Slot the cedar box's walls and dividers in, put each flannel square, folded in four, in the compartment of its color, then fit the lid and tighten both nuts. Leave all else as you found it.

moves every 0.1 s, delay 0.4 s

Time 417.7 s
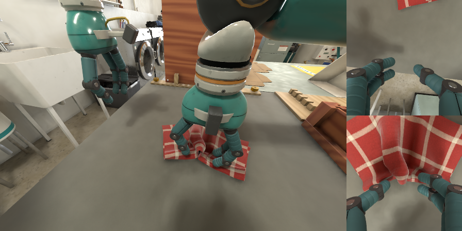C538 R515549286501600500597499476049t500466645i512532646m488532646e588493273 L465531314500600500483500401031t500525646i512477646m488476647e399449286 E505538

R501498509
R501499508
R501499507
R502498505
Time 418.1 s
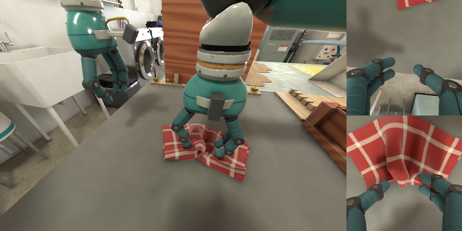C538 R516547290501600500598499478050t500466645i512533646m488533646e588491274 L465531314500600500483500401031t500525646i512477646m488476647e399449286 E505538

R501499503
hold
hold
hold
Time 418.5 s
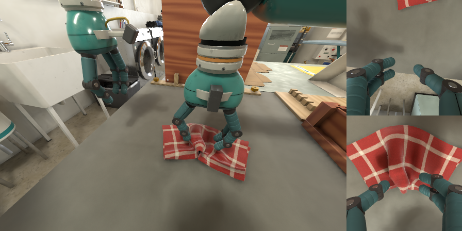C538 R516546293501600499598499478050t500466645i512533646m488533646e588490275 L465531314500600499483499401031t500525646i512477646m488476647e399449286 E505538

hold
hold
R499499500
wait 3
R501504500
R501508500
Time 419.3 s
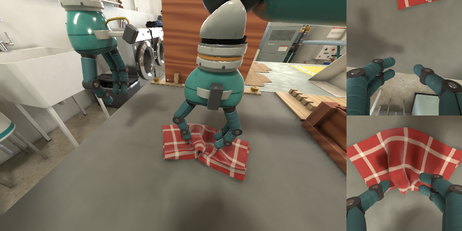C538 R516546293501600500598499478050t500466645i512533646m488533646e588490275 L465531314500600499483499401031t500525646i512477646m488476647e399449286 E505538

R502510500
R501511500
R501511500
R501510500
hold
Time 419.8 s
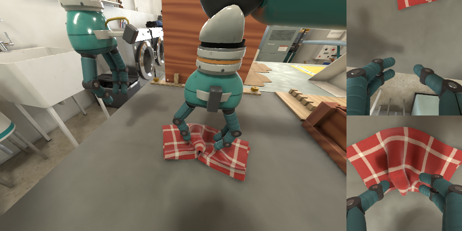C538 R516548293501600500598499478050t500466645i512533646m488533646e588491274 L465531314500600499483499401031t500525646i512477646m488476647e399449286 E505538

hold
R500500500
hold
Rt500504500i500496500m500496500
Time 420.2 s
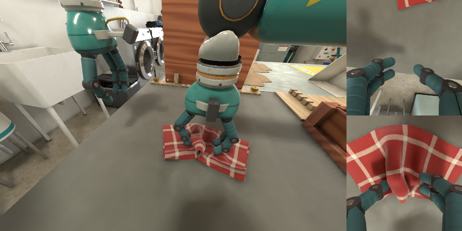C538 R517553293501600499598499478050t500466645i512533646m488533646e588493273 L465531314500600499483499401031t500525646i512477646m488476647e399449286 E505538

Rt500505500i500495500m500495500
Rt500505500
Rt500505500i500495500m500495500
Rt500505500i500495500m500495500
Rt500505500i500495500m500495500
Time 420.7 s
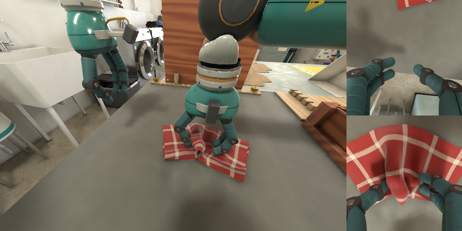C538 R517553293501600500598499478044t500469645i512530646m488530646e588493273 L465531314500600499483499401031t500525646i512477646m488476647e399449286 E505538

Rt500505500i500495500m500495500
Rt500505500i500495500m500495500
Rt500505500i500495500m500495500
Rt500505500i500495500m500495500
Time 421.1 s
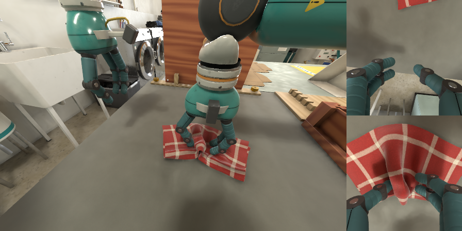C538 R517553293501600500598499478033t500475645i512525646m488525646e588493273 L465531314500600499483499401031t500525646i512477646m488476647e399449286 E505538

Rt500505500i500495500m500495500
Rt500505500i500495500m500495500
Rt500505500i500495500m500495500
Rt500505500i500495500m500495500
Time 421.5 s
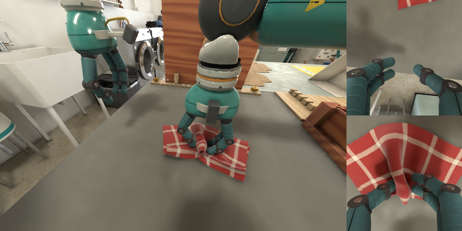C538 R517553293501600500598499478021t500481645i512519647m488519646e588493273 L465531314500600499483499401031t500525646i512477646m488476647e399449286 E505538

Rt500505500i500495500m500495500
Rt500505500i500495500m500495500
Rt500505500i500494500m500495500
Rt500505500i500494500m500494500
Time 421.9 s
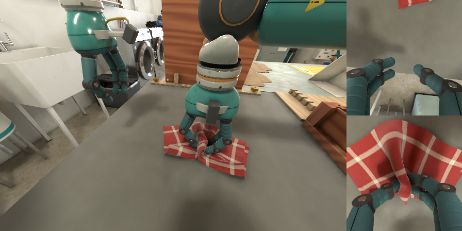C538 R517553293501600500598499478010t500487646i512514647m488513647e588493273 L465531314500600499483499401031t500525646i512477646m488476647e399449286 E505538

Rt500506500i500494500m500494500
Rt500502499i500493499m500493499
Ri500492499m500492499
Rt500509496i500493497m500493497
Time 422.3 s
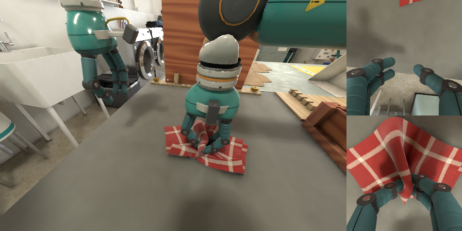C538 R517553293501600500598499478001t500491646i512509648m488509647e588493273 L465531314500600499483499401031t500525646i512477646m488476647e399449286 E505538

Rt500517493i500489494m500489494
Rt500524488i500485491m500484491
Rt500524488i500483491m500482491
hold
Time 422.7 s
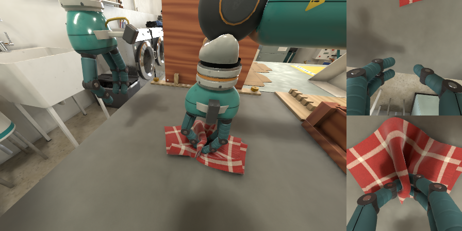C538 R517553293501600500598499478000t500490647i512506648m488507648e588493273 L465531314500600499483499401031t500525646i512477646m488476647e399449286 E505538

Rt500523488
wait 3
R501498500
R501495500
R500491501501500501500
R500489501
R500488501
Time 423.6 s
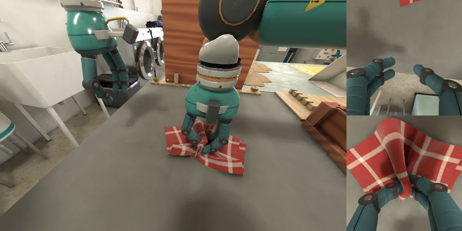C538 R517553293501600500598499478000t500492646i512506647m488508648e588493273 L465531314500600499483499401031t500525646i512477646m488476647e399449286 E505538

R500488501
R500488501
R501489502
R501489502
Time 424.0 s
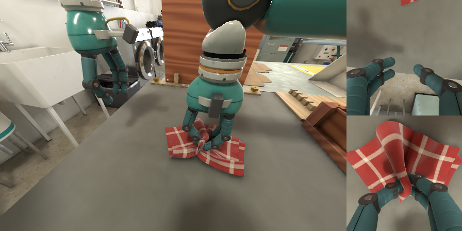C538 R517549294500600500598500478000t500492646i512506647m488508648e589491274 L465531314500600500483500401031t500525646i512477646m488476647e399449286 E505538

R500489501
R500492501
R501495501
hold
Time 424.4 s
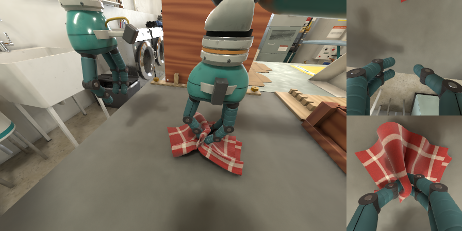C538 R517544294500600500598500478000t500492646i512506647m488508648e589488275 L465531314500600499483500401031t500525646i512477646m488476647e399449286 E505538

R500499500500500501500
R500500500
hold
hold
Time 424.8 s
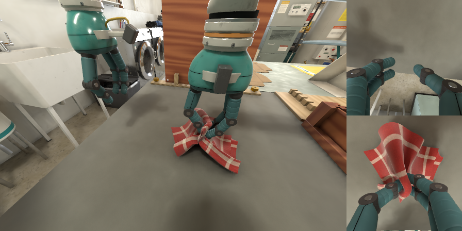C538 R518540295500600500598500478000t500492646i512506647m488508648e590487275 L465531314500600499483499401031t500525646i512477646m488476647e399449286 E505538

hold
R500495501
R500490501
R501484502
R502481502
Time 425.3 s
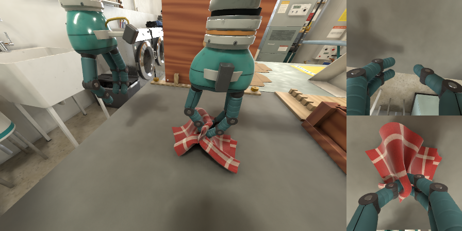C538 R518540295500600500598501478000t500492646i512506647m488508648e590487275 L465531314500600499483499401031t500525646i512477646m488476647e399449286 E505538

R503480501
R504480501
R506480501500504500500
R508481501500508499500e507484500
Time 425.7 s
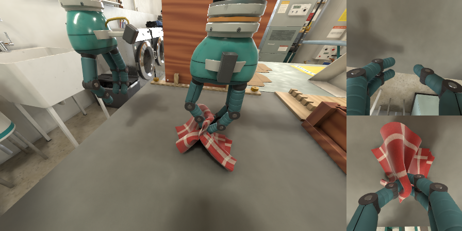C538 R518535295499600501598501478000t500492646i512506647m488508648e590484276 L465531314500600499483499401031t500525646i512477646m488476647e399449286 E505538

R510482502500509500500e509478500
R511483502499509500500e511481498
R512484501499510500500
R512482501500510500500
